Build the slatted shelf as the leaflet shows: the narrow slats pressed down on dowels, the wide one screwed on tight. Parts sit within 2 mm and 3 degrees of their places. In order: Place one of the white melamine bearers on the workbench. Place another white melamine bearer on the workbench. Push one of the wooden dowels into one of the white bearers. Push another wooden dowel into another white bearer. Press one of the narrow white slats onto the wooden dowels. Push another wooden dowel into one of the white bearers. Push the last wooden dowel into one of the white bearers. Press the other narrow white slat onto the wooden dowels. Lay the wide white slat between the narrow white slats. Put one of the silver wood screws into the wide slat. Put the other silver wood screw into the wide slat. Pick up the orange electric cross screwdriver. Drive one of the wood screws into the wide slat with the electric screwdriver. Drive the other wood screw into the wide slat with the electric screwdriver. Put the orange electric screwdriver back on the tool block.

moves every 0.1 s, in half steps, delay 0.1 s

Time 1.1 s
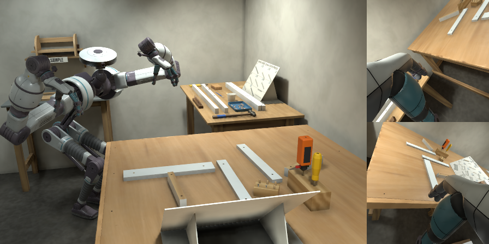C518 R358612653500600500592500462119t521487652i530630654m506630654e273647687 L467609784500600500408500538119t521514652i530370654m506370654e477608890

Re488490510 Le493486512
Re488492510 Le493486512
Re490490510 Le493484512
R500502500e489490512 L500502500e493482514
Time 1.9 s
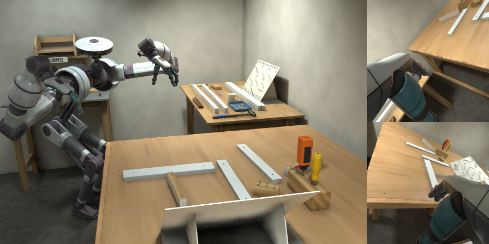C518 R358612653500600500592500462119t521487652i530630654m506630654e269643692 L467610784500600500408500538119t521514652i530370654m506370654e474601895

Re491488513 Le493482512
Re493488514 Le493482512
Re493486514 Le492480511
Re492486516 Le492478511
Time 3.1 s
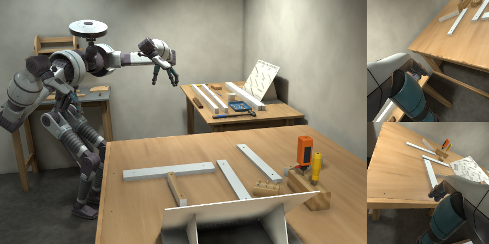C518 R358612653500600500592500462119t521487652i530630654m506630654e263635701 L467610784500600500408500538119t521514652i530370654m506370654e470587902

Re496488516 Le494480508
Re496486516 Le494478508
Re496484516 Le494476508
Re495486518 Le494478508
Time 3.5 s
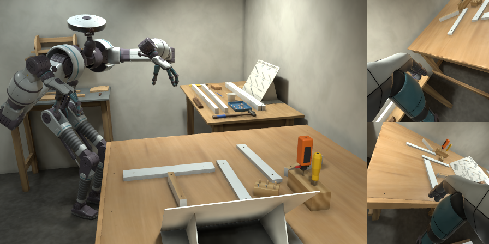C518 R358612653500600500592500462119t521487652i530630654m506630654e262632704 L467610784500600500408500538119t521514652i530370654m506370654e468583904

R500498500e495484518 Le493476510
Re495482518 Le491474509
Re495484518 L500498500e491472509
Re496486516 Le492476507
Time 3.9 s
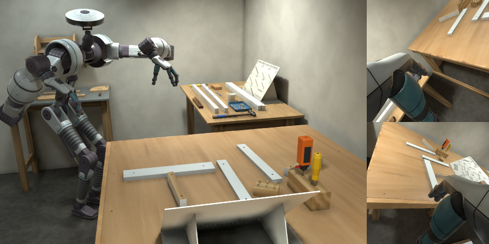C518 R358612653500600500592500462119t521487652i530630654m506630654e261629708 L467610784500600500408500538119t521514652i530370654m506370654e467578905

Re498488512 Le494482506
Re499490511 Le494484506
R500498500e500490509 L502498501e494484506
Re500490509 Le495486504
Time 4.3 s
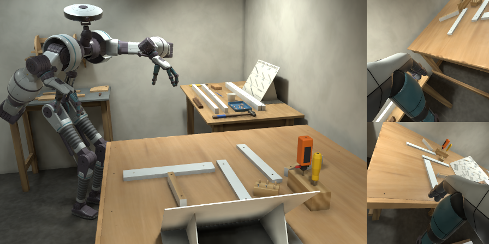C518 R358612653500600500592500462119t521487652i530630654m506630654e261626711 L467610784500600500408500538119t521514652i530370654m506370654e465573906

L499498502
R500498500e500494504 Le496490503
L500498500
L501494498
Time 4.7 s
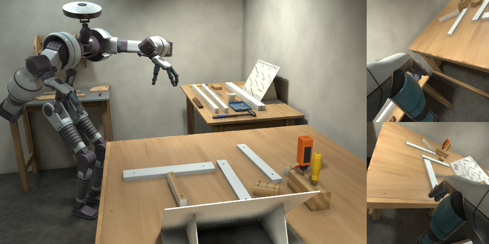C518 R358612653500600500592500462119t521487652i530630654m506630654e260625712 L467610784500600500408500538119t521514652i530370654m506370654e464571907

hold
hold
hold
hold
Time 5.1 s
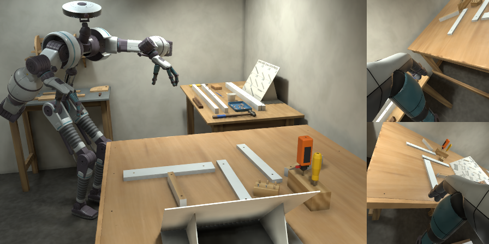C518 R358612653500600500592500462119t521487652i530630654m506630654e260625713 L467609784500600500408500538119t521514652i530370654m506370654e464571907

hold
B504502495
B510505487
B519508476
B527511466
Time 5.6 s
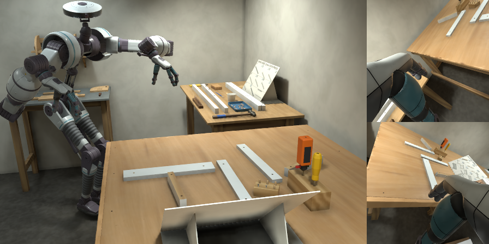C518 R356612652500600500592500460119t521487652i530630654m506630654e260624713 L468609781500600500409500540119t521514652i530370654m506370654e467571905

B534513456
B541516448
B547518441
B553520434
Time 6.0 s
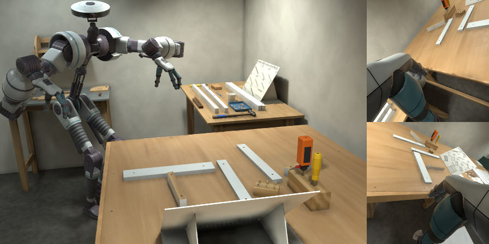C518 R345612647500600500585500448119t521487652i530630654m506630654e258625720 L472609760500600500415500552119t521514652i530370654m506370654e486571885

B557521428
B561522423
B564523419
B566524416
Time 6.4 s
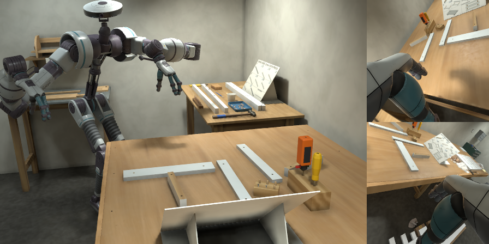C518 R325612642500600500573500431119t521487652i530630654m506630654e256625731 L474609725500600500428500569119t521514652i530370654m506370654e513571847

B567524415
B567524416
B566523417
B564523420
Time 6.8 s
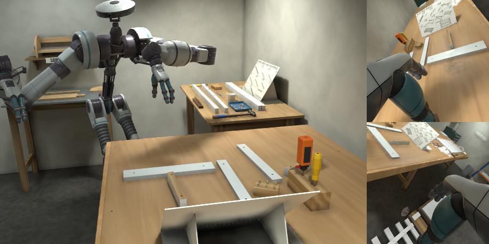C518 R302612642500600500554500416119t521487652i530630654m506630654e256625745 L467609686500600500446500584119t521514652i530370654m506370654e533571795

B561522423
B557521428
B552519434
B546518442
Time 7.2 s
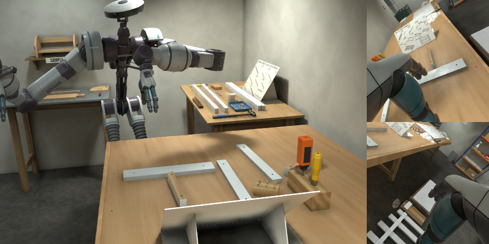C518 R282612646500600500534500406119t521487652i530630654m506630654e259625758 L452609654500600500466500594119t521514652i530370654m506370654e541570744

B539516449
B533513458
B526510467
B518507477
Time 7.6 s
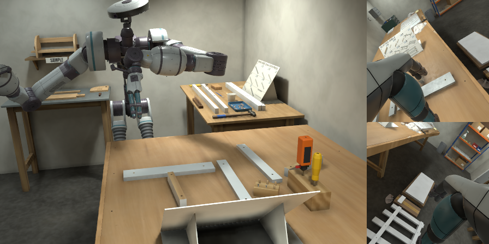C518 R269612651500600500520500402119t521487652i530630654m506630654e263625766 L439609635500600500480500598119t521514652i530370654m506370654e539570709

B509504487
hold
hold
hold
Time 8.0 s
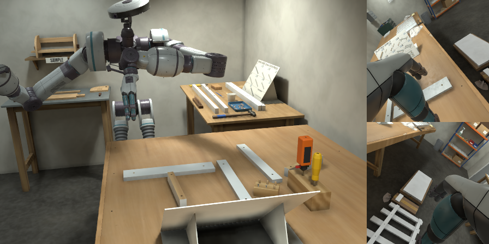C518 R266612653500600500517500401119t521487652i530630654m506630654e264625768 L435609631500600500483500599119t521514652i530370654m506370654e538570699

hold
hold
hold
hold
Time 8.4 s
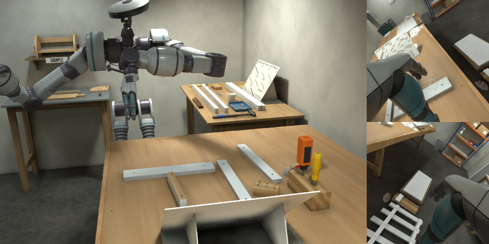C518 R266612653500600500517500402119t521487652i530630654m506630654e264625768 L435609631500600500483500599119t521514652i530370654m506370654e538571700

hold
hold
hold
hold
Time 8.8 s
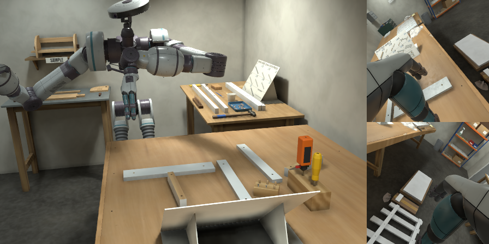C518 R266612653500600500517500401119t521487652i530630654m506630654e264624768 L435609631500600500483500599119t521514652i530370654m506370654e538571700

B501503500
B504508500
B507514499
B510520499
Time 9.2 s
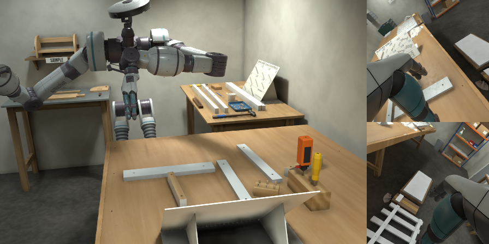C518 R268612653500600500517500401119t521487652i530630654m506630654e266625768 L437609631500600500483500599119t521514652i530370654m506370654e539571699

B513525499
B515530499
B517533499
B518536499
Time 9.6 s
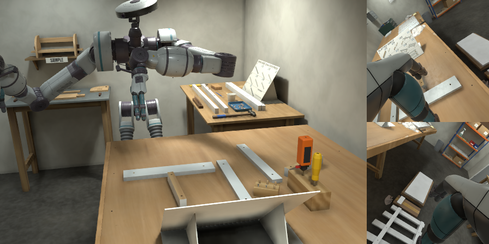C518 R279612650500600500517500401119t521487652i530630654m506630654e276625765 L448609627500600500483500599119t521514652i530370654m506370654e549570696

B519537498
B519537498
B518536498
B517534499
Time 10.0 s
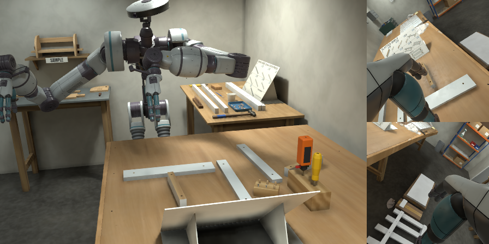C518 R295612645500600500516500401119t521487652i530630654m506630654e292625760 L464609622500600500484500599119t521514652i530370654m506370654e565571690

B516531499
B514527499
B511523499
B509517499
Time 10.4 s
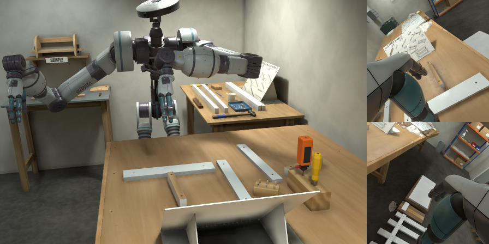C518 R308612641500600500516500401119t521487652i530630654m506630654e306624756 L477609617500600500484500599119t521514652i530370654m506370654e579571685

B506511500
hold
hold
hold
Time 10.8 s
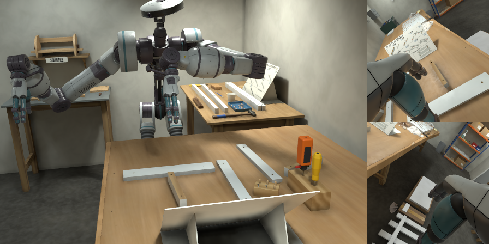C518 R313612640500600500516500401119t521487652i530630654m506630654e312624755 L481609616500600500484500599119t521514652i530370654m506370654e585571683

hold
hold
hold
R520502492500494500500t500503501i500497501m500497500 L518504500500498500500t500497501i500503501m500503500
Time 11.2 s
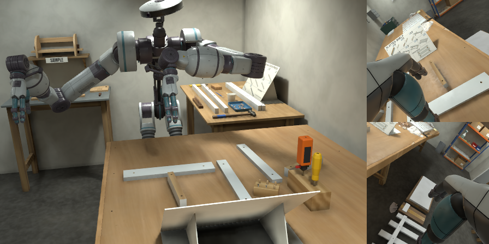C518 R312612640500600500516500401119t521487652i530630654m506630654e311625755 L481609616500600500484500599119t521514652i530370654m506370654e584570683

R537504486500488500500t500506501i500494501m500493500 L533506502t500494501i500506501m500507500
R554506479500484500500t500509501i500491501m500490500 L546508502500496500500t500491501i500509501m500510500
R567506472500482500500t500510500i500490500m500490500 L555508500500494500500t500490500i500510500m500511500
R580508463500478500500t500510500i500490500m500490500 L565508501500494500500t500490500i500510500m500510500e544500537
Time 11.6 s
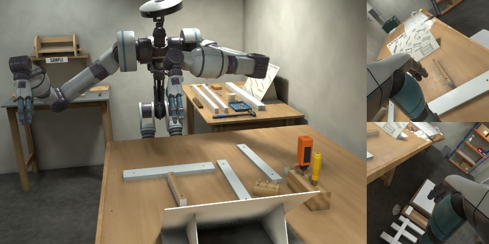C518 R320613637500600500524500403107t522494653i530621655m506622654e311624753 L488610617500600500482500598107t522506653i530379655m506378654e588571686

R590508457500474500500t500511500i500490500m500489500 L573508503500494500500t500489500i500510500m500510500
R595508458498472499500t500511500i500490500m500489500 L580510502500492500500t500489500i500510500m500511500
R598512459499472497500t500511500i500490500m500489500 L584514499500492500500t500489500i500510500m500511500e551502550
R599512455499472497500t500511500i500489500m500489500 L584514499500492500500t500489500i500511500m500511500
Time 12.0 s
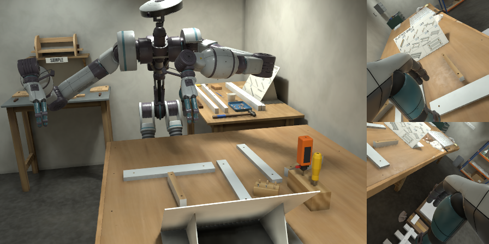C518 R339615628499600500542501409080t522508653i530608655m506608654e310619746 L503613617500600500477500597080t522492653i530392655m506392654e598572695

R600510453499472497500t500504500i500498500m500499500e503482438 L583514501500492500500t500496500i500502500m500501500
R599510455498472499500t501517499i500490499m500495499 L583514501500492500500t501483499i500510499m500505499
R598510457498472499500t500499500i500498500m500498500 L588512501500492500500t499500500i500502500m500502500e545496556
R598510459499472497500t500501500i500497500m500496500e528502431 L589510502500492500500t499499500i500503500m500504500
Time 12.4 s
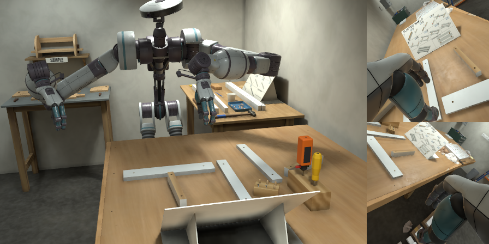C518 R359617619499600501559501420058t522521653i530598654m506601654e310615733 L521615617500600500471500596058t522479653i530402654m506399654e608573706

R600512460499472497500 L591512503500492500500
R602514457499472497500 L588514504500492500500t500501500
R601514454498472499500 L590514505500492500500
R599510450498472499500 L588514501500492500500
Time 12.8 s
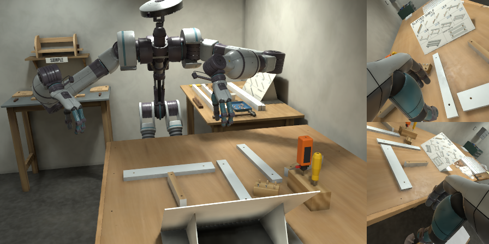C518 R380620610500600501574501433060t522518653i530598655m506599654e316616718 L540618617500600500466500594060t521482653i530402655m506401654e617572718

R595508453498472499500 L587514498500492500500e527494551
R594508455498472499500e572520420 L587514498500492500500
R592510458498472499500 L587510498498492499500
R594512459500472500500 L587512498500492500500
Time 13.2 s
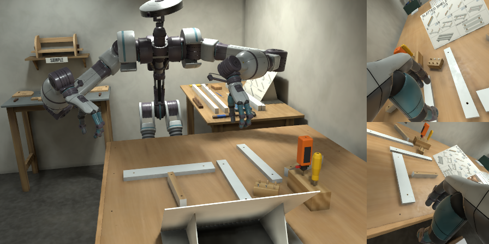C518 R400622600500600500587500450060t522518653i530598655m506599654e330619700 L558621617500600500461500592060t521482653i530402655m506401654e623572728

R596508456500472500500 L587510498500490500500e520492544
R600510456500472500500 L588514501500490500500
R601510454498474499500 L587516503498492499500
R599514455498474499500 L588520504498492499500
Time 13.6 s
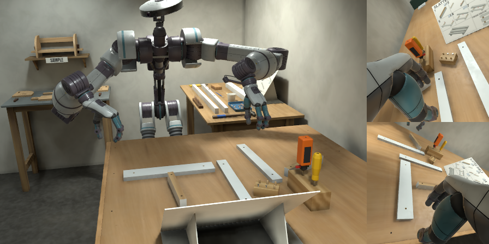C518 R420624591499600501595501469060t522518653i530598655m506599654e346620685 L576623617500600500455500589060t521482653i530402655m506401654e627571737

R599512455498472499500 L588516504500492500500
R599512458498472499500 L588514501500492500500e512492533
R601512459500472500500 L587518498498492499500
R598512459500474500500 L584524495498492499500
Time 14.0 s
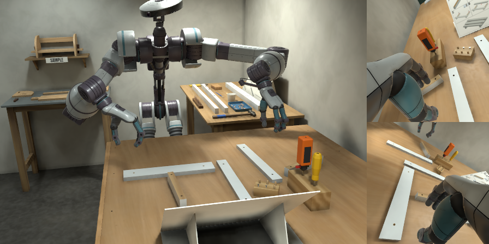C518 R441627582500600500599500488060t522518653i530598655m506599654e364618671 L595627617500600501450500587060t521482653i530402655m506401654e629571745

R598514461498474499500 L582530491500494500500
R594520459498476499500 L578534485500494500500
R590528455497478501500 L573536478498494499500
R584536452497480501500 L563540467e495508484
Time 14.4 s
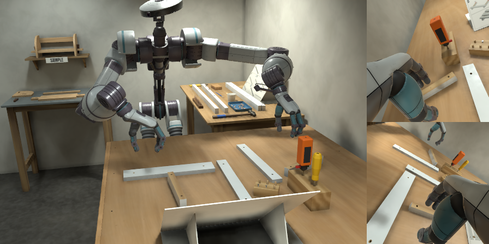C518 R461630573500600501600500507060t522518653i530598655m506599654e384612661 L611633615500600501446499584060t521482653i530402655m506401654e630572748

R582544453498482499500 L555546461498498499500
R574550453498486499500 L544546460
R564550457497490501500 L534544461
R553548465497494501500 L528538469
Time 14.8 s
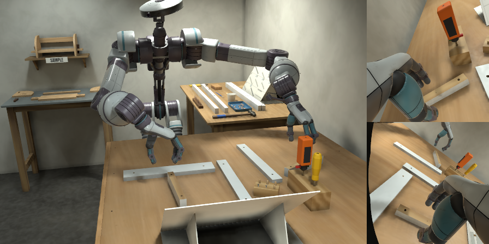C518 R478640564500600501598500519060t522518653i530598655m506599654e405604653 L622643607500600501445499583060t521482653i530402655m506401654e628574743

R545542472497496501500 L522532475
R536534474497496501500 L519524481
R527526478 L516518483
R516516486498498499500 L508510489
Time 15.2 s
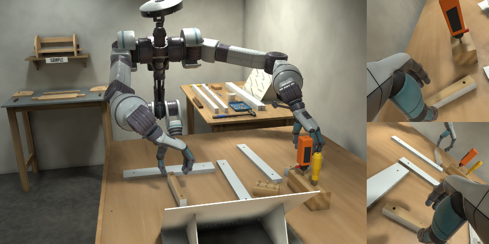C518 R487648558500600501597500523060t522518653i530598655m506599654e422594650 L627649602500600500445500583060t521482653i530402655m506401654e626578739

hold
hold
hold
hold
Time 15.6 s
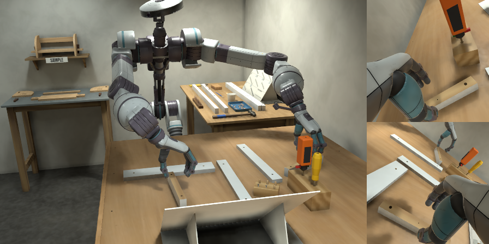C518 R488650556500600500597500524060t522518653i530598655m506599654e427590650 L628650601500600500445500583060t521482653i530402655m506401654e626578737

hold
R501520498t500502500i500496500m500497500 L500522500t500497500i500504500m500503500
R501540498t500504500i500495500m500495500 L498542499t500495500i500505500m500505500
R501556498i500495500 L496558498i500505500e494514490
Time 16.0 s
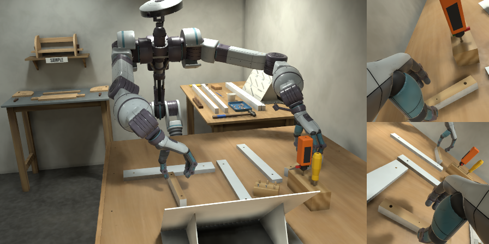C518 R488652556500600500597500524057t522519653i530596655m506597654e427590650 L628652601500600500445500583057t521481653i530404655m506403654e625579737

R500558496499500502500t500504500i500496500m500495500 L497556496t500496500i500504500m500505500
R498552499t500504500e550462499 L498550499t500501500i500501500m500499500
R498536504t499500500m500501500e533476502 L497540501t500493499i500506499m500502500
R496522503t500506499i500495499m500498500 L498522504t500499500i500501500
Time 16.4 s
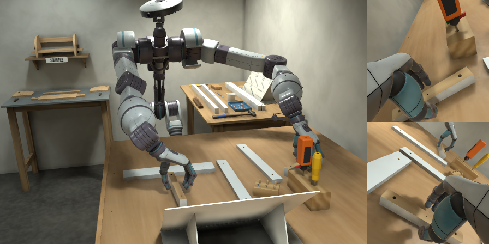C518 R488663556500600500597500524047t522523653i530591655m506592654e436585650 L627663601500600500445500583050t521478653i530408655m506407654e624582735

R498506499t500501500i500499500m500499500 L497506501t500498500i500502500m500501500
Rt500502500i500499500m500499500 Lt501491499i500505499m500504499
Ri500502500m500500501 Lt500500501i500499500m500501500
Rm500500501 Lt500501500
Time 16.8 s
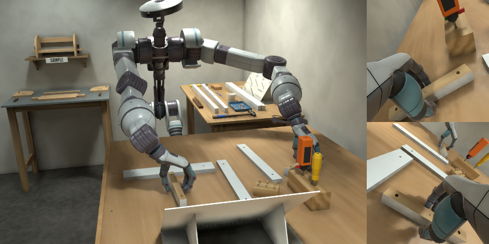C518 R487665556500600500597500524044t521525653i530589655m506591654e437585650 L627665601500600500445500583039t522471653i530413654m506410654e624583735

Rm500499500
Rt500503500i500496500m500496499 Lt500497500i500504500m500503500
Rt500505500m500494499 Lm500504500
Ri500496500m500495500 Lt500496500m500504500
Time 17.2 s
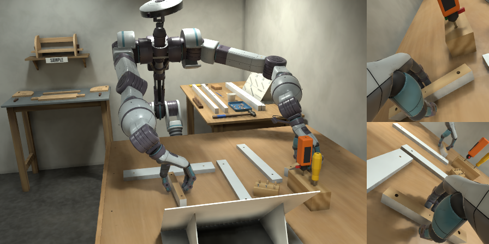C518 R487665556500600500597500524041t522527653i530588654m506589654e437585650 L627665601500600500445500583040t522472653i530412654m506411654e624583735

Rt500504500i500496500m500495500 Lt500496500i500504500m500504500
Rt500503500i500496500m500496500 Lt500496500i500504500m500504500
Rt500503500i500496500m500495500 Lt500496500i500504500m500504500
Rt500504500i500496500m500495500 Lt500496500i500504500m500504500
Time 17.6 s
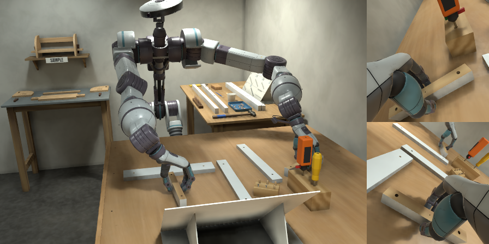C518 R487665556500600500597500524031t522532653i530583654m506583654e437585650 L627665601500600500445500583030t522467653i530418654m506416654e624583735

Rt500504500i500496500m500495500 Lt500496500i500504500m500504500
Rt500504500i500496500m500495500 Lt500496500i500504500m500504500
Rt500499500i500496500m500495500 Lt499496500i500499500m500504500
Ri500496500m500501500 Lt499500500i500501500m500499500
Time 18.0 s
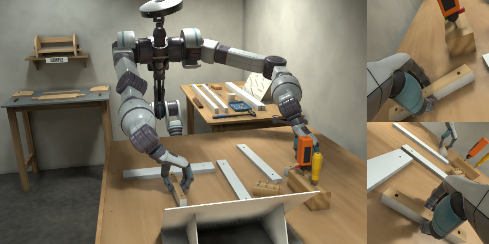C518 R487665556500600500597500524023t522535653i530578654m506578655e437585650 L627665601500600500445500583023t522464654i530421655m506421654e624583735

Ri500495500m500501500 Lt501485496i500510497m500504498
Rt500502500i501500500m500499500 Lt503470489i500520493m500509496
Rt501518496i500492497m500493498 Lt505460482i500526489m500514494
Rt503533489i499483493m500488495 Lt505461483
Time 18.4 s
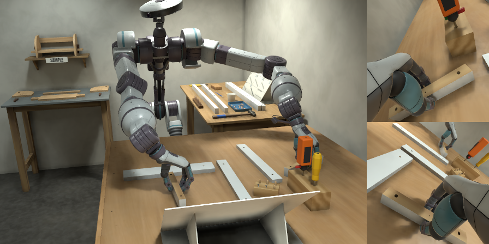C518 R487665556500600500597500524023t522533653i530576655m506577655e437585650 L627665601500600500445500583019t522461653i530422654m506421654e624583735

Rt504542483i499475489m501485493 Li499526490
Rt504540483 Lm501514495
Ri500474489
Rm500485494
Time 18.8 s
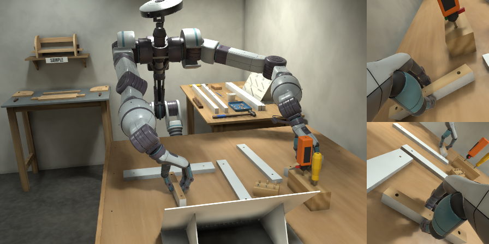C518 R487665556500600500597500524018t522537653i530575654m506576654e437585650 L627665601500600500445500583018t522460653i531422654m506421654e624583735

Rt504539484
hold
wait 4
R500486500e474526502 L498480499
R500472500 L498458499
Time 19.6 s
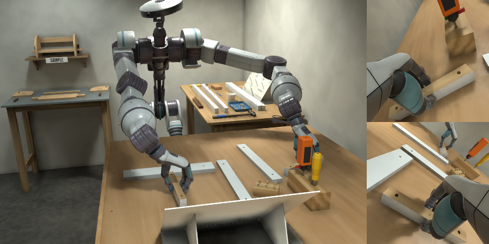C518 R487665556500600500597500524018t522537653i530575654m506576655e437585650 L627665601500600500445500583018t522460653i531422654m507421654e624583735

R496462500 L498434499
R497454501 L494422503500504500500
R499450506 L481422515500512500500
R498448512 L465434527502522501500
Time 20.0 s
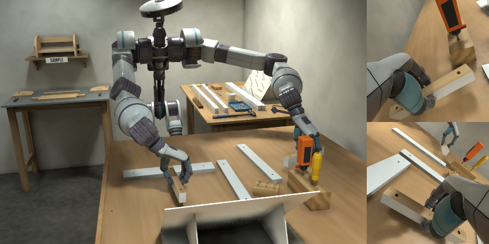C518 R487657556499600500597501524018t522537653i530575654m506576655e430591650 L626652601500600499446501584018t522460653i531422654m507421654e625580737

R491456529500502500500 L454460535502528501500e518474539
R486466544e418568518 L447480535499532502500
R480478559501502498500 L442494537499534502500
R478486567 L440500541501536503500
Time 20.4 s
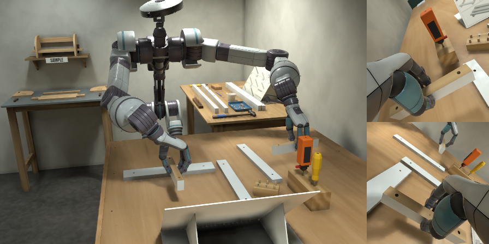C518 R485648563499600499597501523018t522537653i530575654m506576655e417601652 L616644608500600499465501593018t522460653i531422654m507421654e629575745

R478496572 L441504539501538503500
R479500573503502499500 L444506538499538502500
R479502573 L444504538499536502500
R479504573t505539484m501484493 L444500542502536501500
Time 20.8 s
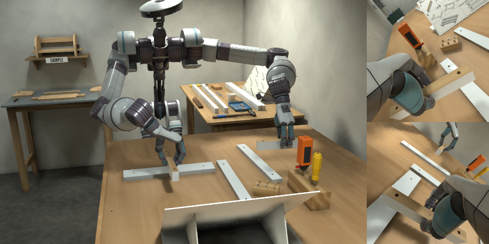C518 R481647578499600499598501521018t522537653i530575654m506576655e401616659 L604645616500600499490501600018t522460653i531422654m507421654e631574752

R479502570 L440498541502538501500
R480502568503502499500 L439500538501538503500
R480500568 L439502538501536503500
R480500568503502499500e449532536 L440504541501536503500t506463484i498527489m500515494e505490516
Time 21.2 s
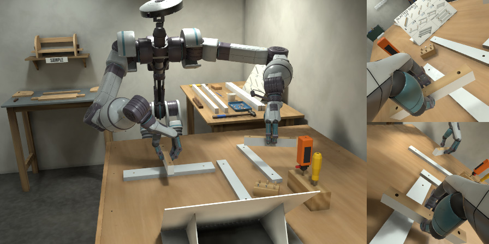C518 R477647593499600499598501520018t522537653i531575654m506576655e390626667 L592644624500600499517501599018t522460653i531422654m507421654e632573757

R479500570 L441504543501538503500
R478500572 L441500543501538503500
R479502570501502498500 L440500541501536503500
R479502566 L441500539502536501500
